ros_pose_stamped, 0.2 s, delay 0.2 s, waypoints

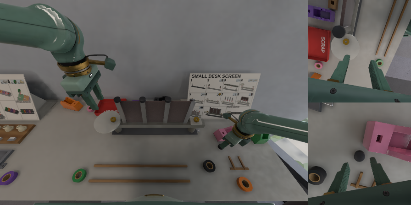R 354 -372 59, 0 0 -100, 50 -87 0, 44. L 400 204 326, -1 0 -100, -100 -1 1, 42. Base. Head 0 47. Camera 146 0 593, 68 0 -73, 0 -100 0
right_pose: {position: {x: 0.3544, y: -0.3723, z: 0.0588}, orientation: {x: 0.966, y: 0.260, z: -0.003, w: 0.001}}
right_gripper: {position: 0.0438}
left_pose: {position: {x: 0.3996, y: 0.2043, z: 0.3258}, orientation: {x: 0.709, y: -0.705, z: -0.002, w: 0.002}}
left_gripper: {position: 0.0418}
base: {forward: 0.0000, left: 0.0000, turn_left: 0.000}
head: {pan: 0.001, tilt: 0.821}

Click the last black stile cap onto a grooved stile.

right_pose: {position: {x: 0.3545, y: -0.3724, z: 0.0405}, orientation: {x: 0.966, y: 0.260, z: -0.003, w: 0.001}}
right_gripper: {position: 0.0447}
left_pose: {position: {x: 0.3997, y: 0.2044, z: 0.3258}, orientation: {x: 0.709, y: -0.705, z: -0.001, w: -0.004}}
base: {forward: 0.0000, left: 0.0005, turn_left: 0.000}
